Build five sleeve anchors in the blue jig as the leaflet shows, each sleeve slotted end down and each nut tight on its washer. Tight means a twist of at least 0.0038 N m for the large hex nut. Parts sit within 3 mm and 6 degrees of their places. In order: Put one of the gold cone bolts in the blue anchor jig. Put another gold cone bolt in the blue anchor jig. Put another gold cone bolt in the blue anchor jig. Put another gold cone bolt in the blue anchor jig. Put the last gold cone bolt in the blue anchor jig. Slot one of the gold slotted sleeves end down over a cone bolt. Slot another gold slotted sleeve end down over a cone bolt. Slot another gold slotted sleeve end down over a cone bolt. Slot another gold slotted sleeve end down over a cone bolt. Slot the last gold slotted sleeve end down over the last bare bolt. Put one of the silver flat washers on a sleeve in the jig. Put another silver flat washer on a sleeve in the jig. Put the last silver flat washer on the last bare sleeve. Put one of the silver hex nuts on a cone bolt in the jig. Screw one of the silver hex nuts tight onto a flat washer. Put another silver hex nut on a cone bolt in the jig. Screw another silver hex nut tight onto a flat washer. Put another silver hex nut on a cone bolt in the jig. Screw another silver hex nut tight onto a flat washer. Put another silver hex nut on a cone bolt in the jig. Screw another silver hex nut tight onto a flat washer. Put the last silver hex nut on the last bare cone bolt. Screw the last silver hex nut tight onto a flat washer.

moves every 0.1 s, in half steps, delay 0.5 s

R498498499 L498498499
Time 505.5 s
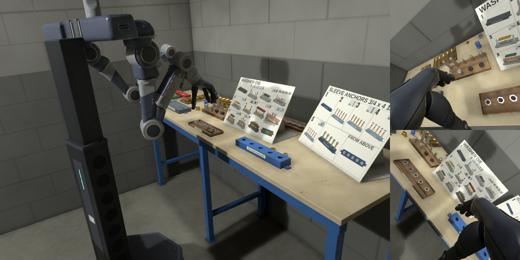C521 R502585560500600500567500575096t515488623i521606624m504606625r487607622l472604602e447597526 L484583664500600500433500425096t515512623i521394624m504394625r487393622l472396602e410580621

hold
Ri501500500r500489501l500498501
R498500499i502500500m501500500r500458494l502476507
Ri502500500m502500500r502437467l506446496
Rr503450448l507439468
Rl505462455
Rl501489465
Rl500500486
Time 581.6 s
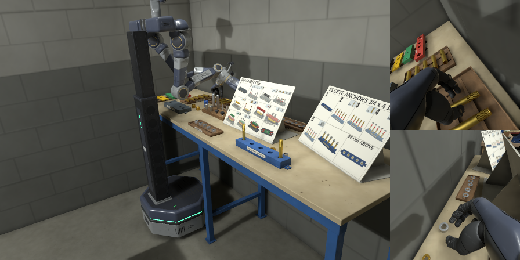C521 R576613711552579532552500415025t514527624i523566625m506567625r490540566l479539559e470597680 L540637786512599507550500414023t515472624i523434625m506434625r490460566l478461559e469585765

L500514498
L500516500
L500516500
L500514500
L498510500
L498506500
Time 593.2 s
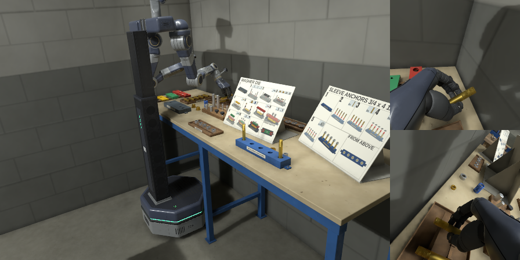C521 R553630765516598510554500416009t515534624i524558625m506559625r490542556l478542551e492588715 L501604840565567535548500412010t515465624i524440625m507440625r490457556l478458551e411595770

R512460436514502474500
R514458429515502476500
R516458427515504476500
R518458426515504476500
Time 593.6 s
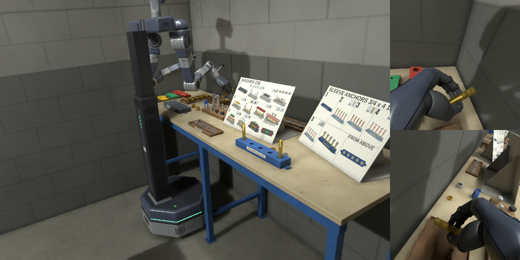C521 R554622760533592520552500415009t515534624i524558625m506559625r490542556l478542551e489592706 L501603840565567535548500412010t515465624i524440625m507440625r490457556l478458551e411595770

R517456424513502476500
R514460429513502478500
R511466440512502481500
R508474455508502484500
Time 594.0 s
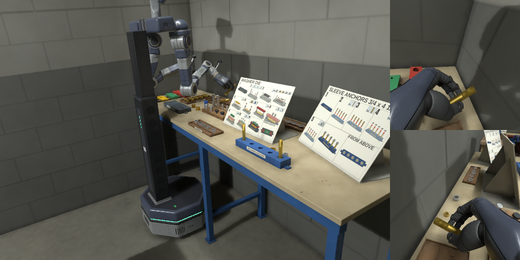C521 R559611744552580530550500414009t515534624i524558625m506559625r490542556l478542551e482597688 L501603840565567535548500412010t516465624i524440625m506441625r490457556l478458551e411595770

R505482468506502488500
R502490481503502493500 Lt501487495i498508497m500506497
hold
R498498499
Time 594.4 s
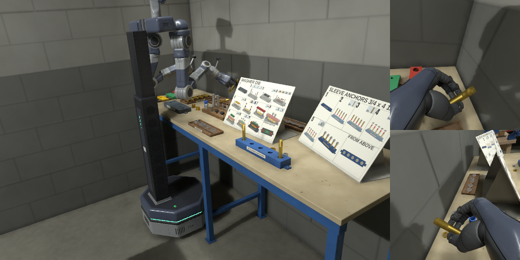C521 R562603730564568536549500413009t515534624i524558625m506559625r490542556l478542551e476597677 L501603840565567535548500412010t516465624i524440625m506441625r490457556l478458551e411595770

Rt503514496i498493498r500501500
hold
Lt502486496i499506498
hold
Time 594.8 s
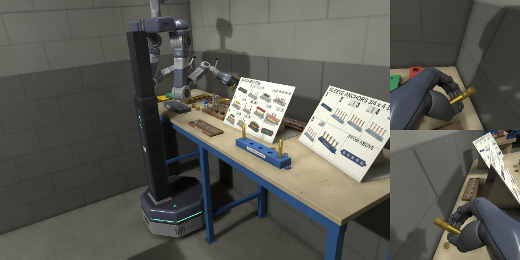C521 R564600724569562538548500412009t514534624i524558625m506559625r490542556l478542551e472596670 L501603840565567535548500412010t516466624i523441625m506441625r490457556l478458551e411595770

hold
hold
B498499500
B491495500
